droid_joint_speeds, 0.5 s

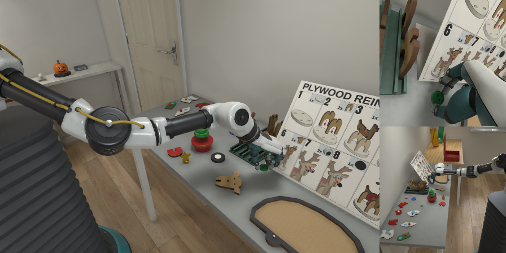R joints 25 51 52 28 -52 30, 431 -736 827, 1 -1 -100, 62 -79 2, 23, tips 14 25 125, 23 63 125, 7 63 125, -10 40 64, -22 39 57. Torso joints 336. Base. Camera -139 -858 1297, 72 49 -50, 53 -85 -8

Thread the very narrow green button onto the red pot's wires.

[-0.15, 0.31, 0.47, 0.54, -0.24, -0.24, 0.91, 0.000, 0.000, 0.000, 0.000, 0.000, 0.000, 0.000, 0.000, 0.000, 0.000, 0.000, 0.000, 0.000, 0.000, 0.000, 0.000, 0.000, 0.000, 0.000]
